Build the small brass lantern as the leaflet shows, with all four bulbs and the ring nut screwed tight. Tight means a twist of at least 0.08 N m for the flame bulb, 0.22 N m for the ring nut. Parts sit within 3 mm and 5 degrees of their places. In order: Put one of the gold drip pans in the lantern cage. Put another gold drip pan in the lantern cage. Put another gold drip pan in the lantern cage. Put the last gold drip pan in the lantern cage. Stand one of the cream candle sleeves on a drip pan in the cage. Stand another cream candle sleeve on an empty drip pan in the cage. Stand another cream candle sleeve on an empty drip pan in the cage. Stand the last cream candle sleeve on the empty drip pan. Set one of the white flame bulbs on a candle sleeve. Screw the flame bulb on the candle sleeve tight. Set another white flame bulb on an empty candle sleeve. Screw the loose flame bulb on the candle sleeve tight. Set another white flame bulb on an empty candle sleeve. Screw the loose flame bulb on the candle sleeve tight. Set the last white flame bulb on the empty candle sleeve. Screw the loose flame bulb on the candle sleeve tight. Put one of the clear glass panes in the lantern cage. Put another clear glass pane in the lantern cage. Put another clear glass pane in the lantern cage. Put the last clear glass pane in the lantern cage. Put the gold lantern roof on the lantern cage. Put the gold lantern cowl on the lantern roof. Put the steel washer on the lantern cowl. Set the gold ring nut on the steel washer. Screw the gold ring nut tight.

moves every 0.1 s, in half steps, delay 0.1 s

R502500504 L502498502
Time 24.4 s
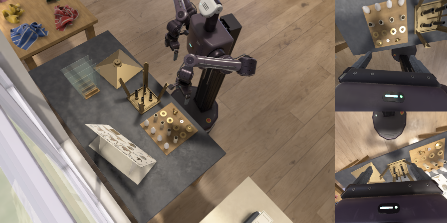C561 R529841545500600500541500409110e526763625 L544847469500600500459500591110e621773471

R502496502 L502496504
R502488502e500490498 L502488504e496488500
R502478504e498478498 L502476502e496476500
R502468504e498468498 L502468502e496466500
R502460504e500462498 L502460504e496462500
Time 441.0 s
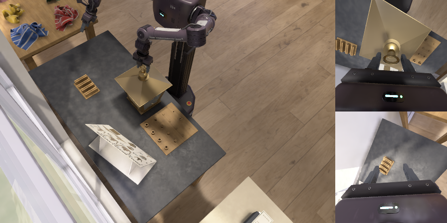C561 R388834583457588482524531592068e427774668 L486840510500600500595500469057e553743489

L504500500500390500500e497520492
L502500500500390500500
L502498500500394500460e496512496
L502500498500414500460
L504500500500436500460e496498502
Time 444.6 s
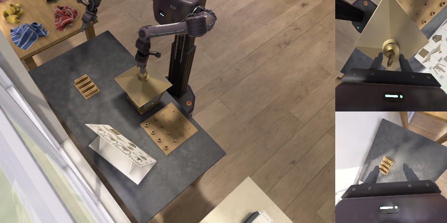C561 R389834582457588482524531592068e427774668 L486840510500600500498500400047e552735494

L502498502500390500500
L502498502500390500500
L502498500500390500500
L504500500500390500500e497522488
L504500500500390500500
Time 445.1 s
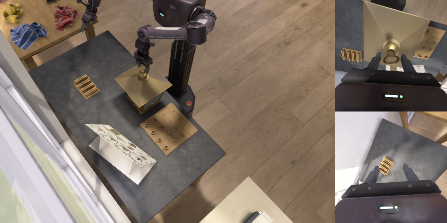C561 R388834583457588482524531592068e427774668 L486840510500600500587500450058e553742490

L502500500500390500500
L502498500500390500500e497520492
L504498500500390500500
L504500500500394500460e496504500
L504500500500414500460e496494504
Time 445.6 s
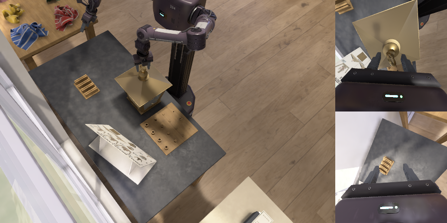C561 R388834583457588482524531592068e427774668 L486840510500600500586500551058e553746487

L502498500500438500460
L502498500500462500500
L504498498500486500460
L504500500500528500467
L504500500500568500500e497486508
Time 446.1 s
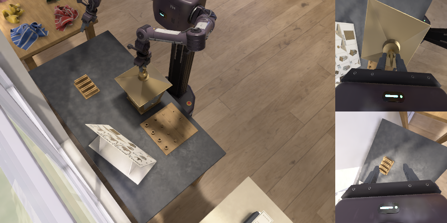C561 R388834583457588482524531592068e427774668 L486840510500600500561500579012e553747487

L502498500500594502500
L502498500500606502500e497478512
L504498500500610500500
L504498500500610500500
L504498500500610500500e494476518
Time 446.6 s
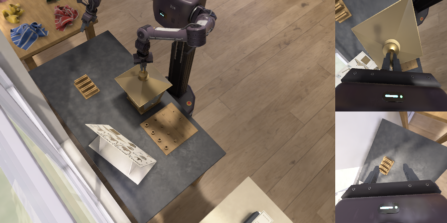C561 R388834583457588482524531592068e427774668 L486840510500600500600500497007e552741490

L504498500500610500500
L504498500500610500500
L506498501500612500500e494474520
L506498501500612500500
L506498501500610500500
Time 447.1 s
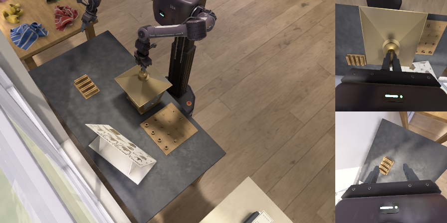C561 R388834582457588482524531592068e427774668 L486840510500600500545500411007e551734496

L506498501500610500500
L506498501500606500500e495490510
L506498501500586500500
L506498499500562500540
L506498499500538500540
